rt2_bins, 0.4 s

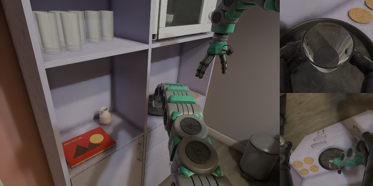R 559 -214 411, 0 0 -100, 0 100 0, 126, tips 0 -75 146, 12 74 147, -12 74 147. L 959 -165 71, 75 -31 -59, -38 -92 0, 69, tips 0 45 146, 12 -41 147, -12 -40 147. Camera -33 407 695, 82 -35 -46, -38 -92 3

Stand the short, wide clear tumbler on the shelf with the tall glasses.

0 128 128 128 128 128 128 0 128 128 128 128 128 128 128 128 128 128 128 149 128 128 128 146 128 128 128 128 128 128 128 128 128
